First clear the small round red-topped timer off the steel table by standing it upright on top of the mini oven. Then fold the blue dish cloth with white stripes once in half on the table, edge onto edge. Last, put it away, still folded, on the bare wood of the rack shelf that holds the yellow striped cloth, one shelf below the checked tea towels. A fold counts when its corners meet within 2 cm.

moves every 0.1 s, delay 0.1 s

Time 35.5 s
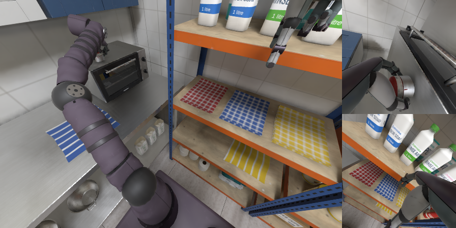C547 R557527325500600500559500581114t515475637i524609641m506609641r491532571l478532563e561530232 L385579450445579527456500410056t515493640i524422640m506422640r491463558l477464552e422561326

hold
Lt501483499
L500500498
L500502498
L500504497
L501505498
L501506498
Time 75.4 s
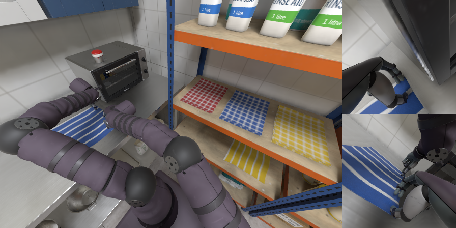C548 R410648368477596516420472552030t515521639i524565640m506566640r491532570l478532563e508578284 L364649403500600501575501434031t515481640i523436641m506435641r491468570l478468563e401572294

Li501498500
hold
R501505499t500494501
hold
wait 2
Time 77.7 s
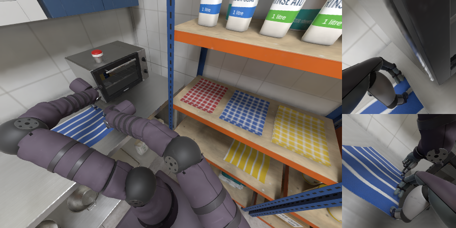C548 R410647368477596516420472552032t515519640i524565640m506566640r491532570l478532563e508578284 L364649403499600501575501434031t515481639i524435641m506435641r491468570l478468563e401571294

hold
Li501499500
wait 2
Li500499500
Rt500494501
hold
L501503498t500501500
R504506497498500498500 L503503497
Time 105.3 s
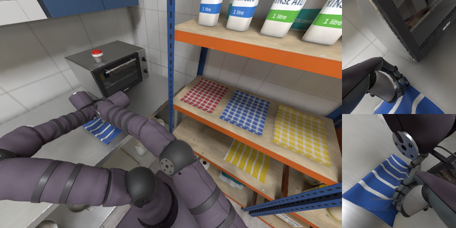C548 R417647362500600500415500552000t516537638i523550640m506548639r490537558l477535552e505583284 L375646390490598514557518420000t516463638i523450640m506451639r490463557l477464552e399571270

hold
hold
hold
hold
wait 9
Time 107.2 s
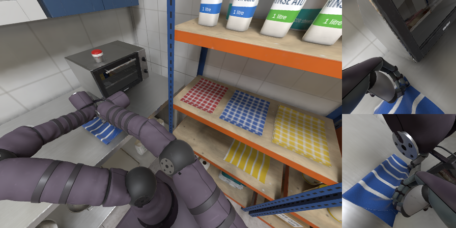C548 R417647362500600500415500552000t516537638i523550640m506548639r490537558l477535552e505583284 L375646390490598514557518420000t516463638i523450640m506451639r490463557l477464552e399571270

hold
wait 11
R502499499 L500499500
hold
R503499498t500505499i500497499m500498499r501498502l501499502 L500499501t500495499i499503499m500502499r501502503l500501502
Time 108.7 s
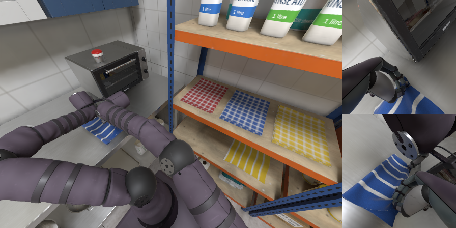C548 R417647362500600500415500552000t516537638i523550640m506548639r490537558l477535552e505583284 L375646390490598514557518420000t516463638i523450640m506451639r490463557l477464552e399571270

R504500498t500497500i500502500m500504500r501496508l501498505 L499499502t500503501i500498500m500497501r501504508l501503506
R505500497t499492501i501505501m500507501r500498509l501497509 L499499502t499508501i500495500m500494501r500501509l500502507
R505500497t499489501i500506500m500508501r500499508l500497508 L499499502t499510501i501493500m500492501r500502510l500501506
R504499497t499491501i501506501m500507501r500499505 L499499502t500509501i500493501m500493501r500501506l500501505
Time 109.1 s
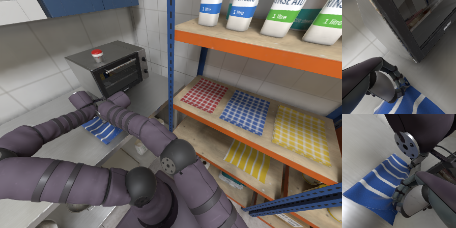C548 R418647362500600500415500552003t515534638i523552640m506552639r491533565l478533557e506582284 L375646391490598514557518420002t515466639i523448640m506448640r491467564l478467557e399571271

R504499497t500493500i500505500m500506500l500500502 L499499503t500506500i500495500m500495500
R504499497t500496500i500504500 L498499503t500505500i500496500m500496500
R504499497t500495500i500505500m500505500r500500501 Lt500505500i500496500m500496500
R504499497i500504500 L499499502t500504500i500496500m500496500
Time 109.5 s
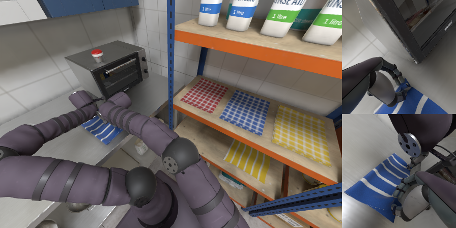C548 R419647361500600500415500552021t515524639i524559640m506560640r491532570l478532563e507580284 L374646392490598514557518420020t515476639i524441640m506440640r491468570l478468562e399571272

R504499497t500494500i500506500m500505500 L499499502t500505500i500495500m500495500
R504499497i500504500 L499499502i500496500m500496500
R504497497 L498497502499500500500
R503487498 L497487502494500496500e506489513
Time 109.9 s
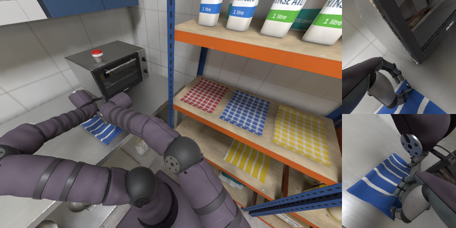C548 R420647360500600500415500552031t514519639i524565640m506565640r491532570l478532563e508578284 L373646393490598514557518420030t515480639i524436640m506435640r491468570l478468562e399572272

R502477498 L497476503490500493500e513480521
R502474499 L499473503489500492500
R501479499 L502477502490500493500
R501487499 L502486501
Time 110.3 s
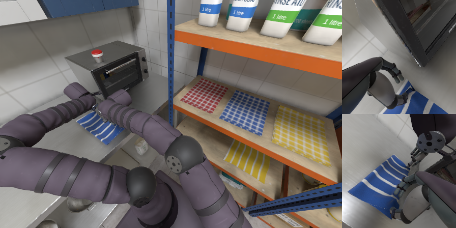C548 R421641360500600500415500552034t514517639i524566640m506566640r491532570l478532563e509576283 L372641394496600506558507419033t515482639i524434640m506434641r491468570l478468562e402567277

hold
L501497499
hold
hold
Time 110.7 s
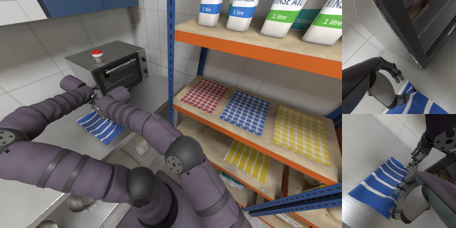C547 R419637364500600500416500554034t514517639i524566640m506566640r491532570l478532563e506574285 L372637398500600500557500418033t515482639i524434640m506434641r491468570l478468562e400564284

hold
hold
hold
hold
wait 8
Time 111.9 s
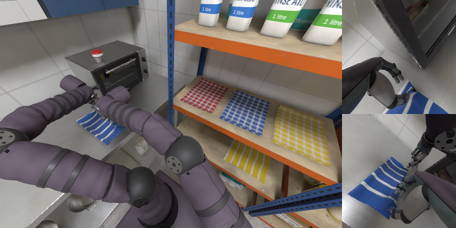C547 R419637364500600500416500554034t514517639i524566640m506566640r491532570l478532563e506574285 L372637398500600500557500418033t515482639i524434640m506434641r491468570l478468562e400564284

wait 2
R502500499501500501500t501501500 L501500499499498499500m500501500
R503502499501500503500 L502502498498496498500t500499500m500501500
R505505499503500505500t501505500i500498500m500498500r500500499l500500499 L503504496495491496500t501495499i500502499m500502499r500500499
R507508498504501507500t500503500i500496500m500496500r500500499l500499500 L504508495494488495500t500497500i500503500m500503500r500501500
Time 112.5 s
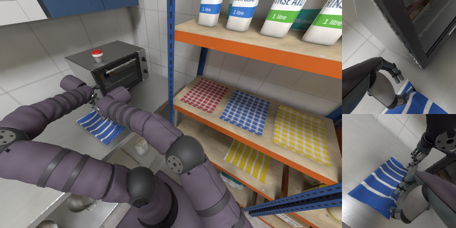C548 R421639360499600501415499552033t515518639i524566640m506566640r491532570l478532563e510574282 L373638394501600499560499420033t515482639i524434640m506434640r491468570l478468562e403565280

R507513498504501506500t500503500i500498500m500498500l500500499 L504513495494488495500t500497500i500501500m500502500r500500499
R506517499503501505500i500498500m500498500r500500501l500500501 L503517495496491496500t500494499i500503499m500503499r500499497l500500498
R501518502t500504500i500498500r500500499l500501500 L505517494497495498500t500499500i500501500m500501500r500499500l500501500
R496514504t500499500i499500500m500501500r500500501l500500501 L507514493t501495499i500503499m500503499r500500499l500500499
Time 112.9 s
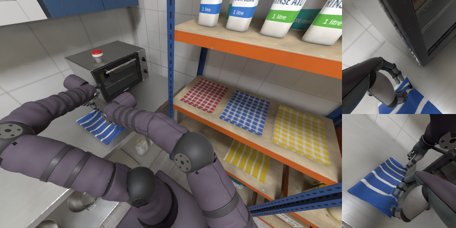C547 R420642364492600505417491554027t515522639i524563640m506563640r491532570l478532562e511569284 L373642397507600493568491427025t515477639i524437640m506437640r491468569l478468562e401564289

R492509507t500499500i500500501m500500501 L510508490t500504501i500500501m500499501r500501502l500500501
R489504508i500501500r500500501 L511503488t500503501
R491501507i501500500m500499500 L510500490
R494500505 L507499492
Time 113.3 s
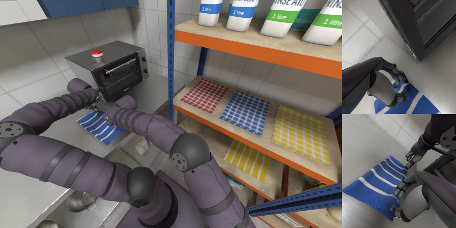C547 R418646366491599505417490554026t515521639i524563641m506563641r491532570l478532563e509573286 L376645394507599492569489428024t515477639i524438640m506438640r491468570l478468562e402563288

R497499502
L503499497
hold
hold
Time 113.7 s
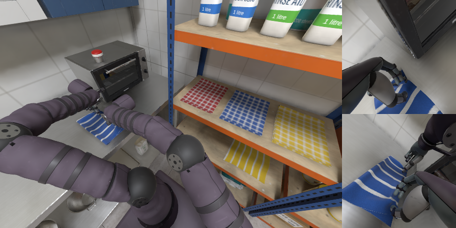C547 R416646368491599505417490554026t515521639i524563641m506562641r491532570l478532563e507576287 L377646392507599492569489428026t515478640i524438641m506437641r491468570l478468562e402561286

hold
hold
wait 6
R501500499 L501500499
R500501499
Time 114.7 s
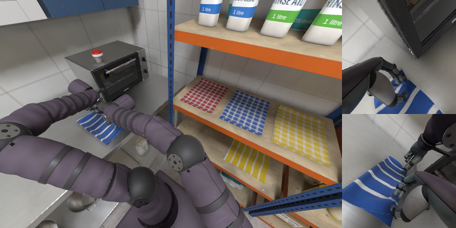C547 R416646368491599506417490554026t515521639i524563641m506562641r491532570l478532563e507576287 L378646392507599492569489428026t515478640i524438641m506437641r491468570l478468562e402561286

L501501499
R500501500
R501501500 L501501499
R501502499 L501501499
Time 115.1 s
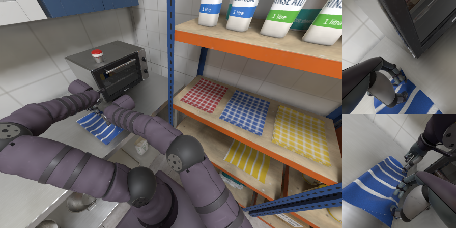C547 R416646368491599506417490554026t515521639i524563641m506562641r491532570l478532563e507576287 L378646392507599492569489428026t515478640i524438641m506437641r491468570l478468562e402562286

L500501500
R503501497 L498501502
R506501495 L496500504
R508501494 L494500505
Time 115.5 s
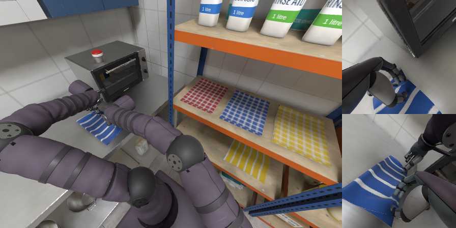C547 R416647368491599506417490554026t515521639i524563641m506562641r491532570l478532563e507576287 L377647392508599492569489428026t515478640i524438641m506437641r491468570l478468562e402562287

R509501493 L493501506
R508501492 L493501507
R508501492 L493501507
R508501492 L493501507
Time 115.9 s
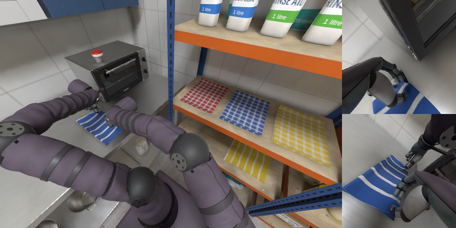C547 R419647366491599506417490554025t515522639i524563641m506562641r491532570l478532563e509573286 L375647395508599492569489428025t515478640i523439640m506437641r491468570l478468562e401564289

R508502493t499499501 L493501506
R506501495 Li501497501
Rt499497501
Rt500495501 Li501495502
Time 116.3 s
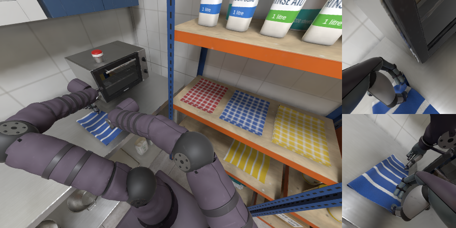C548 R422648360491599506416489553022t515525639i524563641m506562641r491532570l478532563e514571282 L374649392508599492570489429024t515478640i523440640m506438640r491468570l478468562e403566287

Rt500494501 L500500500
Rt500493501 Li501494502
Rt500492502
Li501494502
R502499499t500493501 L501498499i501493502m500498501
R502493499t500493501 L501491499
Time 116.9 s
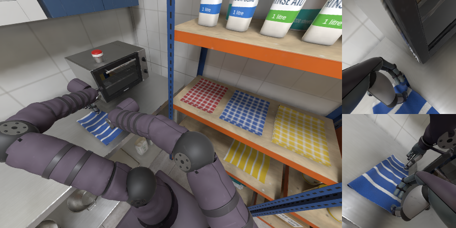C548 R423648360491599506416489553024t515523640i524563641m506562641r491532570l478532563e514570282 L374648393508599492570489429024t515478640i524440640m506438640r491468570l478468562e403567287

R500486501499499499500t500490500i500502500m500503500 L502484498501500501500t500503500i500490502m500495501
R498479504497499496500t500492500 L505479496504500504500i500493501m500497500
R497478506496500494500t500498499i500503500m500504500 L507479494506500506500t500504500i499499499
R498482506496500493500t500503500m500502500 L507482494506500506500i500503499
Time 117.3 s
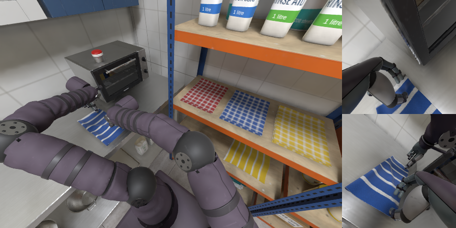C547 R421645364492600505416491554034t515515640i524564641m506564641r491532570l478532563e511570285 L373645397507600493569490428032t515480640i524431642m506434641r491468570l478468562e402563290

R498488504497500494500t500504500 L505487496505500505500
R499493502498500497500t500503500
hold
hold
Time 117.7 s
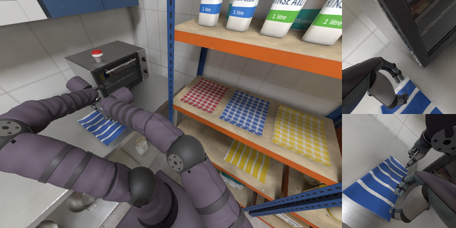C547 R420639366499600500416499554035t515516640i524566641m506566641r491532570l478532563e506575286 L374639396500600500569500428034t515483640i524433641m506434641r491468570l478468562e405558286

hold
hold
L501499499
hold
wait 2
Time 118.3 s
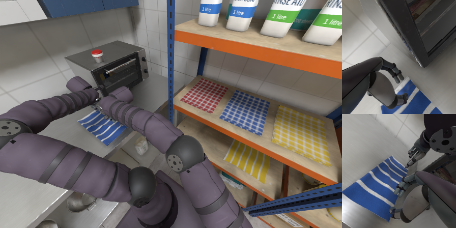C547 R420639366500600500416500554034t515517640i524566641m506566641r491532570l478532563e506576286 L374639396500600500569500428034t515483640i524433641m506434641r491468570l478468562e405558286

hold
hold
hold
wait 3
R500502497500499500500 L502502499500503500500
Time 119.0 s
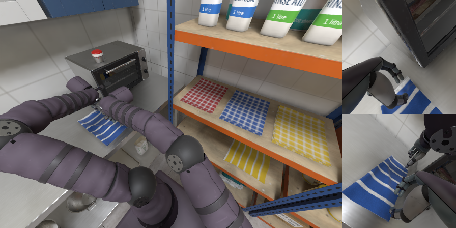C547 R420639366500600500416500554034t515517640i524566641m506566641r491532570l478532563e506576286 L374639396500600500569500428034t515483640i524433641m506434641r491468570l478468562e405558286

R499506496 L503506499500506500500
R498513495500498500500 L504513498500507499500
R497517495 L504517498500507499500
R498517496 L503517498
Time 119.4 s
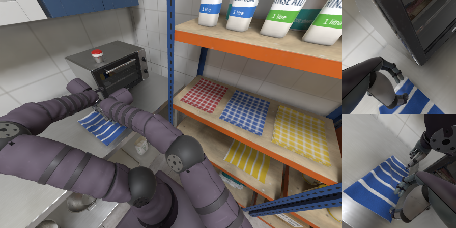C547 R420642365500600500415500553034t515517640i524566641m506566641r491532570l478532563e506576286 L375642396500600500565500424034t515483640i524433641m506434641r491468570l478468562e404559285

R500514497 L502514499500503500500
R501509498
hold
hold
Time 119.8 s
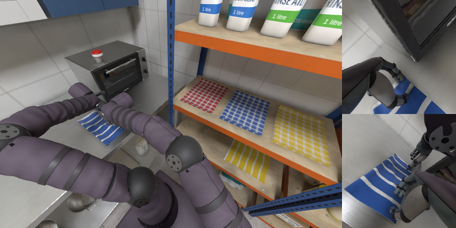C547 R419646364500600500415500553034t515517640i524566641m506566641r491532570l478532563e506577287 L375646396501600500562499422034t515483640i524433641m506434641r491468570l478468562e402561285

hold
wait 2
L501500499
R501501499 L501501499
R501503499 L501503499
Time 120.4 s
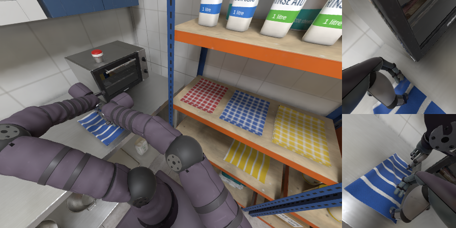C547 R419647364500600500415500553034t515517640i524566641m506566641r491532570l478532563e506577287 L375647396500600500562500422034t515483640i524433641m506434641r491468570l478468562e402561285

R501505499 L501504499
R501505499 L501504499
R501505499 L501504499
R501506499 L501505499
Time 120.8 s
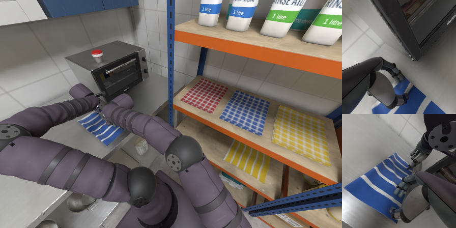C548 R421649361500600500414500551034t515517640i524566641m506566641r491532570l478532563e509578285 L377649391500600500564500423034t515483640i524433641m506434641r491468570l478468562e405563281

L501504499
R500506500t500502500i499499500m500499500 Lt500497500i500501500m500501500
R499505500t500507499i499496499m500497499r500500498l500500498 L502503498t501492499i499504499m500504499r500499498l500500499
R498505501t501512498i499494498m500495498r500500496l500500497 L503503497t501487498i499506499m500506498r500500496l500500497
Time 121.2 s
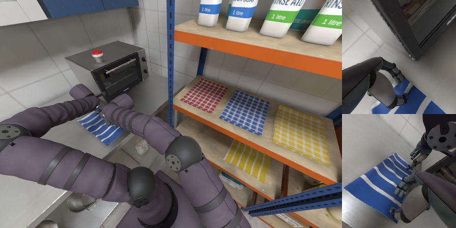C548 R421649361500600500414500551034t515517640i524566641m506566640r491532570l478532563e508579285 L376649392500600500563500423034t515483640i524434640m506434641r491468570l478468562e404563282

R498505501t501513498i499493498m500494498l500500497 L503503496t501486498i499506499m500506498r500500496
R498504501t501510499m500495499r500500496l500500497 L503503496t501488498i500505499m500505498r500499496l500499497
R498503501t500506499i500496499m500496499r500501496l500501497 L503502496t500492498i500504499m500505499r500499496l500499497
R498503501t500504500i500496500m500496500l500501497 L503502496t500494499i500504500l500499497
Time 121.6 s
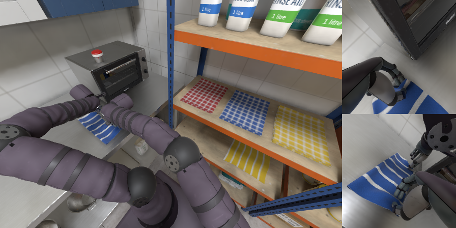C548 R420649362500600500414500551013t516531637i523559639m506560638r491532565l478532559e508580285 L377649391500600500563500423012t516469638i523442638m506442638r491467565l477467558e405563281

R498503501t500504500i500495500m500496500r500501497l500501497 L503502496t500495499m500503500r500499497l500499497
R498504500t500503500m500496500r500501497l500501497 L503502496t500495499i500502500m500503500r500499497l500499497
R497504500t500504500i500496500m500496500r500501497l500501497 L503502496t500495499i500502500m500503500r500499497l500499497
R497504500t500504499i500496499m500496499r500501497l500501497 L503502496i500502500m500503500r500499497l500499497
